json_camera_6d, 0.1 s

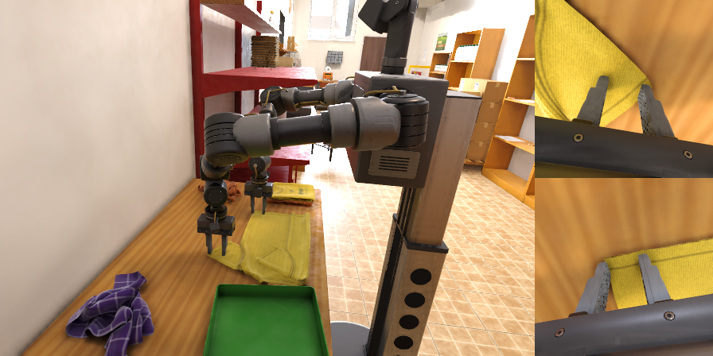R -38 134 1319, -4 93 35, 99 8 -11, 35. L -164 236 1038, -4 93 36, -99 -8 11, 36. Base. Camera 1414, 4 -93 -36
{"right": {"position": [-0.038, 0.134, 1.319], "rotation": [0.130, -0.346, 0.929, 0.991, 0.085, -0.107], "gripper": 0.035}, "left": {"position": [-0.164, 0.236, 1.038], "rotation": [-0.130, 0.350, -0.928, -0.991, -0.083, 0.108], "gripper": 0.036}, "base": [0.000, 0.000, 0.000]}

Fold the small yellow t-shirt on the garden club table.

{"right": {"position": [-0.038, 0.136, 1.319], "rotation": [0.130, -0.347, 0.929, 0.991, 0.086, -0.107], "gripper": 0.031}, "left": {"position": [-0.164, 0.238, 1.039], "rotation": [-0.129, 0.349, -0.928, -0.991, -0.082, 0.107], "gripper": 0.036}, "base": [0.000, 0.000, 0.000]}
